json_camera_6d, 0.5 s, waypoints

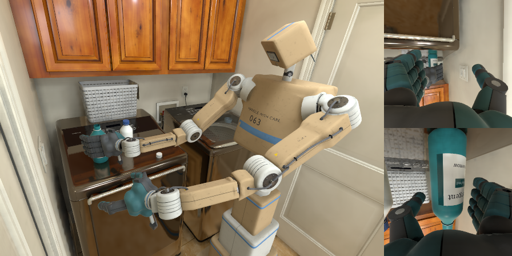R -502 64 1032, -84 -10 53, -53 32 -78, 119, tips 0 -74 181, 43 71 183, 14 71 183, -14 71 183, -43 71 183. L -271 260 751, -76 12 64, -59 27 -76, 127, tips 0 78 181, 43 -75 184, 14 -75 184, -14 -75 184, -43 -75 184. Camera 648, 7 -91 -41
{"right": {"position": [-0.502, 0.064, 1.032], "rotation": [0.092, 0.941, 0.325, -0.534, 0.322, -0.781], "gripper": 0.119, "thumb": [0.000, -0.074, 0.181], "index": [0.043, 0.071, 0.183], "middle": [0.014, 0.071, 0.183], "ring": [-0.014, 0.071, 0.183], "little": [-0.043, 0.071, 0.183]}, "left": {"position": [-0.271, 0.260, 0.751], "rotation": [0.262, 0.955, 0.136, -0.594, 0.271, -0.758], "gripper": 0.127, "thumb": [0.000, 0.078, 0.181], "index": [0.043, -0.075, 0.184], "middle": [0.014, -0.075, 0.184], "ring": [-0.014, -0.075, 0.184], "little": [-0.043, -0.075, 0.184]}}

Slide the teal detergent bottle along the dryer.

{"right": {"position": [-0.500, 0.064, 1.032], "rotation": [0.092, 0.941, 0.325, -0.534, 0.322, -0.781], "gripper": 0.102, "thumb": [0.000, -0.064, 0.181], "index": [0.043, 0.060, 0.184], "middle": [0.014, 0.060, 0.184], "ring": [-0.014, 0.060, 0.184], "little": [-0.043, 0.060, 0.184]}, "left": {"position": [-0.271, 0.260, 0.751], "rotation": [0.262, 0.955, 0.136, -0.593, 0.271, -0.758], "gripper": 0.128, "thumb": [0.000, 0.079, 0.181], "index": [0.043, -0.075, 0.184], "middle": [0.014, -0.075, 0.184], "ring": [-0.014, -0.075, 0.184], "little": [-0.043, -0.075, 0.184]}}
